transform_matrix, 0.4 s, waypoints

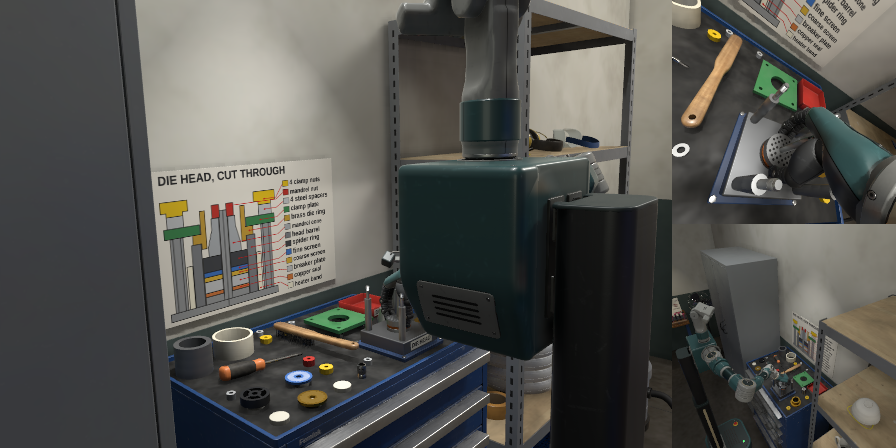R 464 -333 67, 0 0 -100, 96 -28 0, 49, tips 15 14 124, 24 78 126, 6 78 125, -10 42 56, -22 42 51. Base. Camera -296 634 496, 69 -70 -16, -72 -70 -4
matrix: 0.275 0.961 0.004 0.464 0.961 -0.275 0.004 -0.333 0.005 0.003 -1.000 0.067; gripper: 0.049; thumb: 0.015 0.014 0.124; index: 0.024 0.078 0.126; middle: 0.006 0.078 0.125; ring: -0.010 0.042 0.056; little: -0.022 0.042 0.051
base: 0.000 0.000 0.000

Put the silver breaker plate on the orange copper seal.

matrix: 0.276 0.961 0.005 0.464 0.961 -0.276 0.004 -0.333 0.005 0.004 -1.000 0.065; gripper: 0.051; thumb: 0.014 0.013 0.124; index: 0.024 0.080 0.126; middle: 0.006 0.080 0.125; ring: -0.010 0.042 0.057; little: -0.022 0.041 0.051
